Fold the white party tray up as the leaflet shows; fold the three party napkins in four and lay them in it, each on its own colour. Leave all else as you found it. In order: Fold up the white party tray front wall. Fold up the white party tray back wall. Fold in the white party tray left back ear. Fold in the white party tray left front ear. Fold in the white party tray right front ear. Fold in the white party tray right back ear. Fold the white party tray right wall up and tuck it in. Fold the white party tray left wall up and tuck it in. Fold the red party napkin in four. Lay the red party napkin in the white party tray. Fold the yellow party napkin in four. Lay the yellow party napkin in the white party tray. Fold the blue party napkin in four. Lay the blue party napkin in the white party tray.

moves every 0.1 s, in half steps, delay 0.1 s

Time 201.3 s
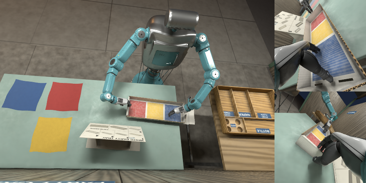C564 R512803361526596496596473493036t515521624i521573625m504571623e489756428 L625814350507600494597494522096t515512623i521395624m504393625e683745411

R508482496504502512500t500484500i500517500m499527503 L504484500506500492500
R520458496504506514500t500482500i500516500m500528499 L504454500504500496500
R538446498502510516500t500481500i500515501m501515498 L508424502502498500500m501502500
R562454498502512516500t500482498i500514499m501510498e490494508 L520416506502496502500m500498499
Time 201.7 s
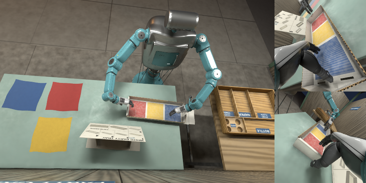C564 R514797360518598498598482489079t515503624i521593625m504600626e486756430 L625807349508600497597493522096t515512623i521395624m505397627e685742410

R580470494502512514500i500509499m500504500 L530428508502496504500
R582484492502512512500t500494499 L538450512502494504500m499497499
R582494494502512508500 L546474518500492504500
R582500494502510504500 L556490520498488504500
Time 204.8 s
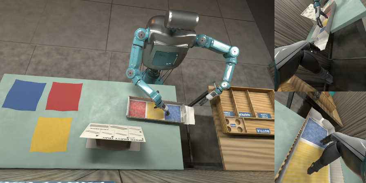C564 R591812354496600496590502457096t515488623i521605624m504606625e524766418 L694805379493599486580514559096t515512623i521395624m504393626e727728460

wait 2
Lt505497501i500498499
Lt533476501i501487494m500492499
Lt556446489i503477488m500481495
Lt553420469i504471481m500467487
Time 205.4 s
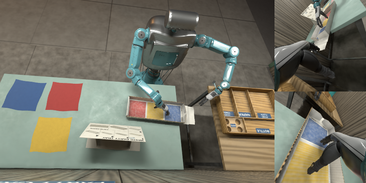C564 R591812354496600496590502457096t515488623i521605624m504606625e524766418 L694805379493599486580514559096t535500625i522387621m504389625e727728460

Lt517411454i504476480m500464480
Lt487433461i503485485m500477485
Li501493492m500489491
Lm500494494
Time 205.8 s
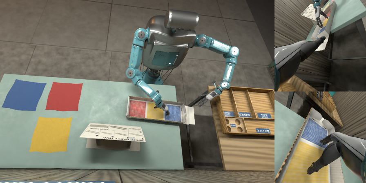C564 R591812354496600496590502457096t515488623i521605624m504606625e524766418 L694805379493599486580514559033t568405578i526361602m504351607e727728460

Lt491495498i500496496
R500502500 L500504498500498500500
R500504502 L500510496500494500500
R500506502 L498520492500490500500i501497497
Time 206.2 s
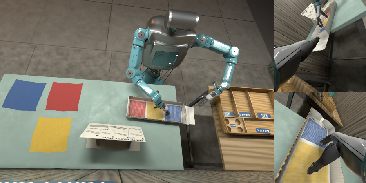C564 R591812354496600496590502457096t515488623i521605624m504606625e524766418 L694806379493599486579514560029t556396575i526358600m504347602e727728460

R498508502 L496528488500486498500
R498510502 L494534490500484498500i501498497
R498510502500502502500 L492536492498482498500i500499498
R500508502 L490536498498482500500i499500500
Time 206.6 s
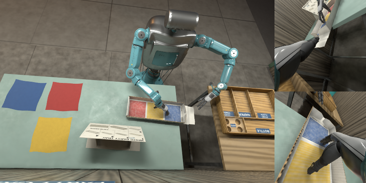C564 R591814355496600496590502457096t515488623i521605624m504606625e524767419 L693812377496599485572513568030t555396574i527356597m504346602e727731458

R502508502 L490534502498484500500i500501501e498504492
R500510500 L492538504498488498500i500501501
R498512500500500500500 L494544500498494498500
R498514502 L496548502498496500500
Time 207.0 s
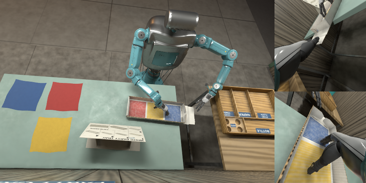C564 R591814355496600496590501456096t515488623i521605624m504606625e524768419 L692820377498599484565514575029t555396574i527357597m504346602e726733457

R498518502m500501500 L496546502498496500500
R498520500 L494538500496498500500
R498524500 L494528498
R498526502m500502501 L486520498
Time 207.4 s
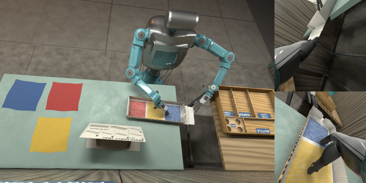C564 R591815354498600494590499456096t515488623i521605624m504605624e524768420 L690828377498598482564515576030t555396574i526357597m504346602e724739455

R498528502m500503501 L476512498498502500500
R496530502 L470510498498504502500
Rm500504502 L472508498498504502500
R496532504t500502501m500505502 L480504498500504500500i501500500
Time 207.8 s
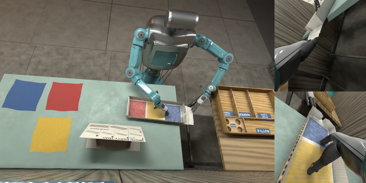C564 R592815354499600493590498456096t515486623i521605624m505604624e524769420 L685830377497598480565517574030t555396574i526357597m504346602e723742454

Rm500506502 L490502498
R496532504
Rm499507501
Rt500502501m499508501
Rm499508500
Rt500503501m499509500
L502504496
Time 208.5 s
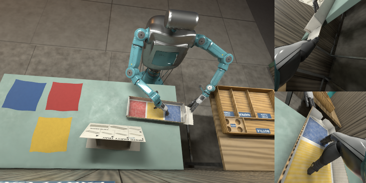C564 R592815354500600493590497456096t515487623i521605624m504604626e523769420 L683830377496598480566517574030t555396574i526356596m504346602e722742453

Rt501503501m499509500 L504506494i502501501
Rm499510500
L502506496
Rm499510499
Rm499511499 Li500501502
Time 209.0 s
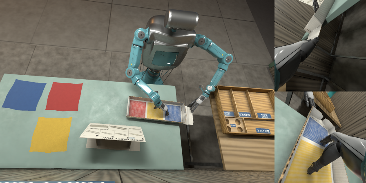C564 R591815354500600493590497456096t515488623i521605624m504605626e523769420 L684831377497598480566517573030t555396574i528356596m504346602e722742453

L502504496
L500500494500502500500
L500492490i500502502
Rm499505500 L498484488500506502500i500502503
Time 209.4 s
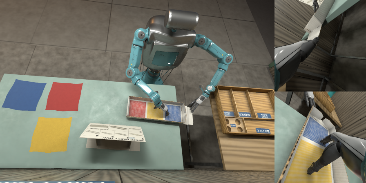C564 R592815354499600493590498456096t515487623i521605624m504610625e523769420 L683830377496598480566518573030t555396574i527357597m504346602e722742454

L498476486500510502500
Rm500504500 L500472488500512502500i500500499
Rm500503500 L502468488500514502500i500499498
Rm500502501 L502468490500514504500
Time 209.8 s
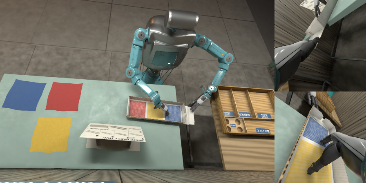C564 R592815354499600493590498456096t515487623i521606624m504610625e523769420 L683825375494598479570519569029t555396574i527359600m504346602e723741454

L502466488500516504500
Rt501504501m500501501 L500466488502516502500
Rm500501501 L496466488504518500500e500484484
Rm500500501 L494470488506520498500
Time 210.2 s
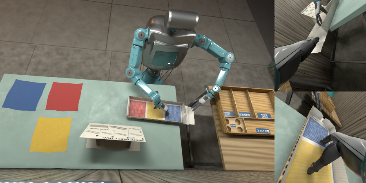C564 R592815354499600493590498456096t515487623i521605624m504610625e524769420 L683818373489597480577521560029t555396574i527357597m504346602e723739453

Rm500499501 L492470488506518498500
L486472488508516498500
Rt502505502m500498502 L484472488508516498500
L482472486508516498500
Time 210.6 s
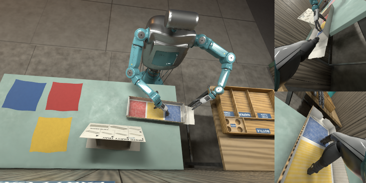C564 R592815354499600493590498456096t515487622i521605624m504609624e524769420 L680811372489598486585517551029t555396574i527357597m504346602e723737450

Rm500497502 L482474486508516496500
Rt501506501 L480476488506516496500
Rm501496502 L478478488506516496500
L474480488506512496500
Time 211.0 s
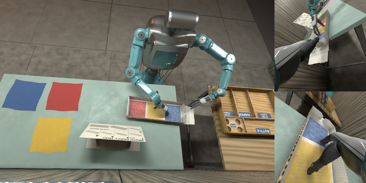C564 R592815354499600493590498456096t515487623i521605624m504609625e524769420 L677805370490599492590512541029t555396574i527357597m504346602e721736445

L472484490504510494500
Rt501507502m501495502 L474488494502508494500
Rt501507502m500494502 L482492496502504496500
Rt501508502 L488498498502502498500
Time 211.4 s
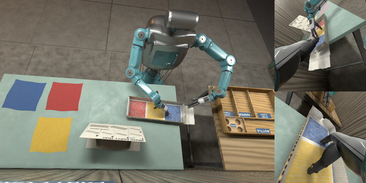C564 R592815354499600493590498456096t515487622i521605624m504609625e524769420 L671801369493600495594508534029t555396574i527357597m504346602e719736440

Rt502509502m500493503
hold
Rt501508502
Rt501505501m501492503
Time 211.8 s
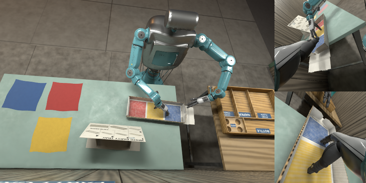C564 R592815354499600493590498456096t516489623i521605624m504609625e524769420 L670800369494600496594507533029t555396574i527357597m504346602e719735440

Rt501504500
Rm501491502
hold
Rt501504501
Rm500491502
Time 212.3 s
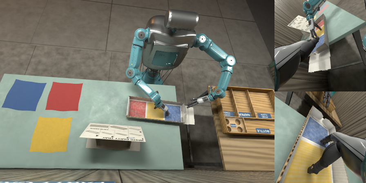C564 R592815354499600493590498456096t516489622i521605624m504608625e524769420 L670801369494600496594507533029t555396574i527357597m504346602e719735440

Rm500491503
Rm501491503
hold
hold
Rm501490502
hold
Rt500505501
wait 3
Rm501489503
hold
hold
Rt500504501
Rm501488503
hold
Rm501488502
Rt500505501
hold
hold
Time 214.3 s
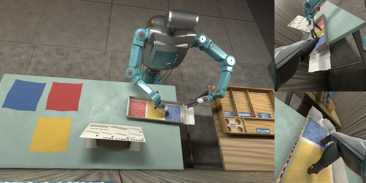C564 R592815354499600493590498456096t515488622i521605624m504607625e524769420 L670801369494600496594507533029t555396574i527357597m504346602e719735440

hold
hold
hold
hold
Rm501487503
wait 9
Rm501486503
hold
hold
Rm501486502
hold
hold
hold
hold
hold
hold
L508502500500494500500
L518502506500488500500
L530504512498482500500
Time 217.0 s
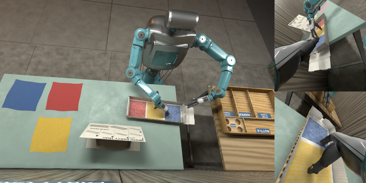C564 R592815354499600493590498456096t515488622i521605624m504606625e524769420 L671801369494600496593507536029t555396574i527357597m504346602e719735440

L536504514496478500500
L538508516496474500500
L536508516498474500500
L534510514498474500500
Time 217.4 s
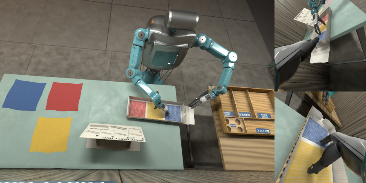C564 R592815354499600493590498456096t515488622i521605624m504606625e524769420 L678801372496600492586508550029t555396574i527357597m504346602e723733448

L532512512496474500500
L532518510498476500500
L534522510498478500500
L534528508498478498500
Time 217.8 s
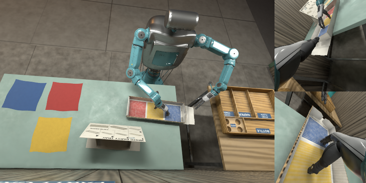C564 R592815354499600493590498456096t515488622i521605624m504606625e524769420 L685804375497599490576509565029t555396574i527357597m504346602e726730455

L532532508498478498500
L526536508498480500500
Rt501504501m502487503 L522538506498480498500
L512544504498480498500
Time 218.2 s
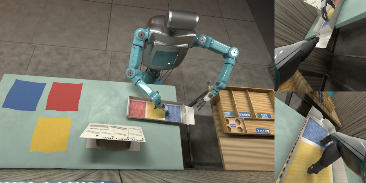C564 R592815354499600493590498456096t515488622i521605624m504606625e524769420 L691811377499599488565510576029t555396574i527357597m504346602e727730458

L504546502496482498500
L502554502496488500500e494514486
L502560500498494500500
L500560498498494498500
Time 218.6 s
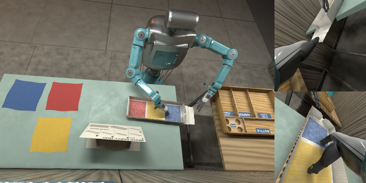C564 R592815354499600493590498456096t516488622i521605624m504606625e524768420 L693821378501599486556511582029t555396574i527357597m504346602e726732457

L498556500498496498500
Rt500505501m501487502 L496538498496502500500e490534500
L492522496496506502500e492536512
L478516496496512504500
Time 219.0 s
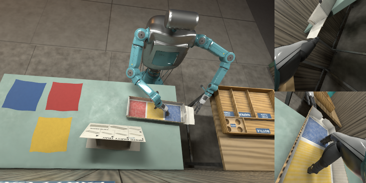C564 R592815354499600493590498456096t516489622i521605624m505606625e524768420 L692830378502599484555513582029t555396574i527357597m504346602e724738455

L466512494494514504500
L462508494496512502500
L464506494498510502500i501499499
L470502494
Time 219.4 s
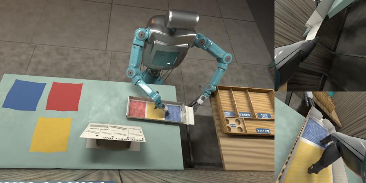C564 R592815354499600493590498456096t515489622i521605624m504604625e524768420 L687832378498598481561516578028t555396574i522361601m504346602e722744457

Li504496496
Rm502495502 Li506495495
Rm503497502 Li506495495
Rt502504501m503498502 Li508494494
Rm503500502 Li509494493
Rm503501502 Li510493491
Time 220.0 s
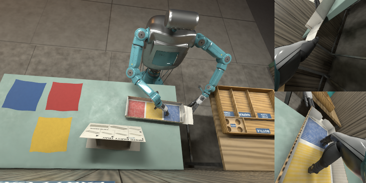C564 R592815354499600492590498456096t515490623i521605624m503600625e524768420 L685832377497598480561518577028t555396574i521360601m504346602e722746456

Rt502503501m504502502 Li510493491
Rm504503502 Li511493491
Rm504504502 Li512493491
Rt502502500m504506501 Li512493491
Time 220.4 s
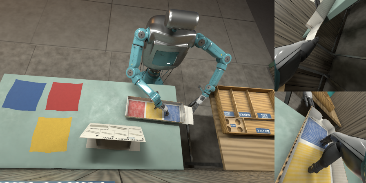C564 R592815353499600492590498455096t515490623i521605624m504600626e524768420 L685832377497598480561518577029t555396574i522359599m504346602e722746457

Rm504507501 Li513493490
Rm504508501 Li513493490
Rm504509501 Li514493490
Rt502501500m504510500 L488502496500508496500i515494490
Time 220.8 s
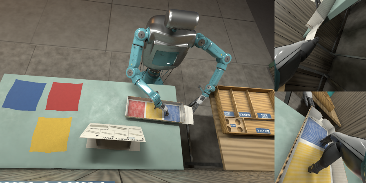C564 R591815353499600492589498455096t515491623i521605624m504601626e524768420 L685832377496598480560518578029t555396574i524357597m504346602e722746457

Rm504511500 Li515495491
Rm503510499 L498502498i504499497
Rt502500500m502509499 L502502498500502498500i493501502
Rm502510499 Li492501503
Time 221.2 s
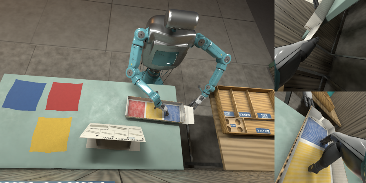C564 R591815354499600493589498455096t516492622i521605624m505604626e524768420 L683832377497598480563517576031t555396574i536354592m504346602e721746456

Li492501502
Rm501507500
Rt503500501 Li497501501
Li498500499
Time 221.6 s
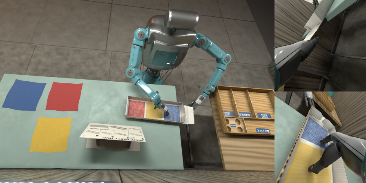C564 R591815354498600493590499456096t515492622i521605624m505609625e524768420 L683832377497598480563517576030t555396574i527356596m504346602e722746456

Rt504500501m501504500 Li499500500
Rt504500500m500504500 Li499501500
hold
hold
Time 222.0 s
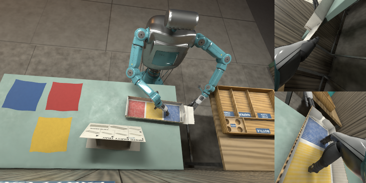C564 R591815354498600493590499456096t515492623i521605624m505608625e524768420 L683832377497598480563517576029t555396574i526357597m504346602e722746456

Rt505500500 Li500501502
Rm500503500 Li500501501
Li501499500
hold
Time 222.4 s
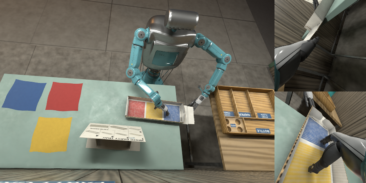C564 R591815354498600493590499456096t515492623i521605624m505608625e524768420 L683832377497598480563517576029t555396574i526359599m504346602e722746456

Rm500502501
hold
Rt506500500
Rm500501501 L506502498
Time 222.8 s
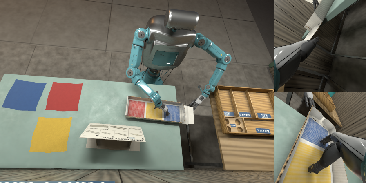C564 R592815354498600493590499456096t515491622i521605624m504608625e524768420 L683832377497598480563517576030t555396574i527357597m504346602e722746456

L514502498
L522504498500500502500
L528506496500500504500
Rt506501500m499500501 L526510494500502504500
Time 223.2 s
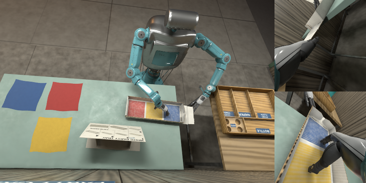C564 R592815354498600493590499457096t515491622i521605624m504608625e524768420 L687832377496598480563518576030t555396574i527357597m504346602e721747458

L520514490498504506500
L514518488496506508500
Rt507501501m500499502 L508518488496504506500
L504514490496502504500
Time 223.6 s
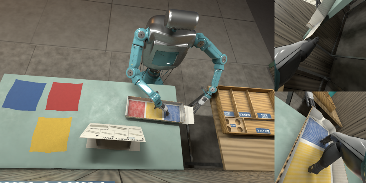C564 R592815354498600493590499457096t515491622i521605624m504608625e524768420 L690835376491597478564522573030t555396574i527357597m504346602e719753460

Rm500499502 L502508494498502502500
hold
Rm500499501
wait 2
Rt505501500
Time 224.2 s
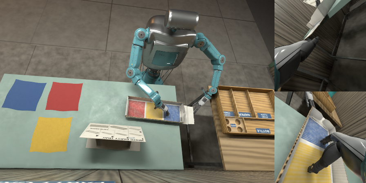C564 R592815354498600493590498457096t516490623i521605624m504607625e524768420 L690836375489597477565524572030t555396574i527357597m504346602e717757460

L500502498
Rm500498502
Rt504502500
L500502498
hold
Rt503501500m500497502 L500502498
hold
Rm500496502
L500502498
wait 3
Rm500496502
hold
Rm500495502
hold
Rm501495502 L500502498
L496502496
L490502496500502500500
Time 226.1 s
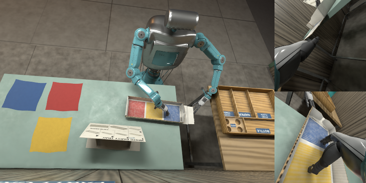C564 R592815354499600493590498457096t516490622i521605624m504607625e524768420 L690836375489597477565524572030t555396574i527357597m504346602e717756460

L482502492500506500500
L478502490502508500500
Rm501494502 L478502488502508500500
L480500488500506500500
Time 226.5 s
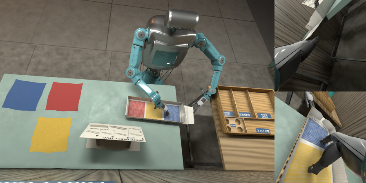C564 R592815354499600493590498456096t516490622i521605624m504607625e524768420 L687836374489597478567524570030t555396574i527357597m504346602e716757459

L482500490500506500500
L484500492500508500500
L488502492500508500500
L492502492500508500500
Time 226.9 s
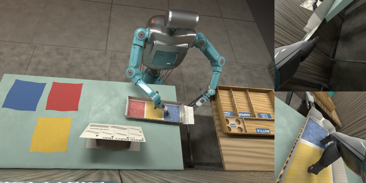C564 R592815354499600493590498456096t516490622i521605624m504607625e524768420 L683836372488597478571524566030t555396574i527357597m504346602e715758456

L494502492500508502500
Rm500494502 L496500492i500499499e500498490
L498492494500504500500e506490494
L500484496500502500500i500499499
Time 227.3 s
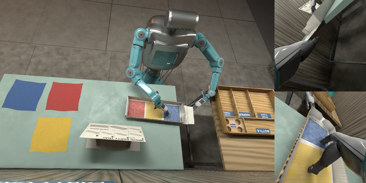C564 R592815354499600493590498456096t516490622i521605624m504607625e524768420 L681836371486597479574525563030t555396574i527356597m504346602e714759454

Rm501493503 L500480498500502502500
L500478496500502502500
L500478496500504502500
Rm501493502 L500478496
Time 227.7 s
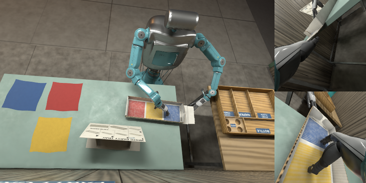C564 R592815354499600493590498457096t516490622i521605624m504607625e524768420 L681831371485597478575525561030t555396574i527356596m504346602e716756455

L502478496500504500500i500500499
L504478494500504500500i500500499
L502478494500504500500i500501499
L502476494502506498500i500499497m501500500
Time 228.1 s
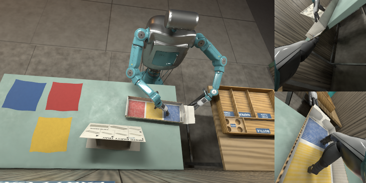C564 R592815354499600493590498456096t516490622i521605624m504607625e524768420 L681827370485596479577525559029t555396574i527357598m504347602e717754455

L500476496502506498500
L498478494502506498500
L498482496502506498500i500497497
L498484496502504498500m500499498
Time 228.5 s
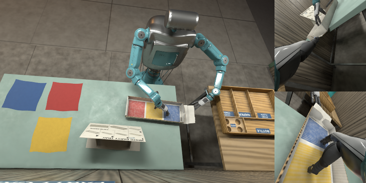C564 R592815354499600493590498456096t516490622i521605624m504607625e524768420 L681822370485597480579523556028t555396574i526359600m504347603e719751454

Li500498497
Lm500499499
Li501498496
L500500496i501498497m500500501
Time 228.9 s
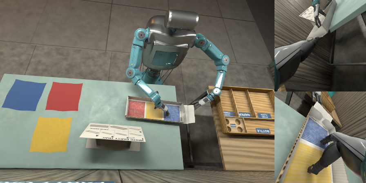C564 R592815354499600493590498456096t516490622i521605624m504607625e524768420 L681820370486597482580522555029t555396574i526359599m505346601e719749453

Li501497496
Li500496496
hold
hold
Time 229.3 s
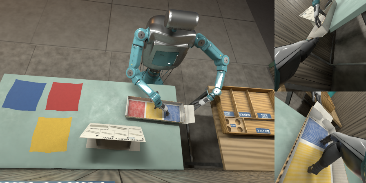C564 R592815354499600493590498456096t516489622i521605624m504607625e524768420 L681820370486597482580522555029t555396574i527358598m505346602e719749453

Li500497497
hold
hold
Rm500492502 Li500497496
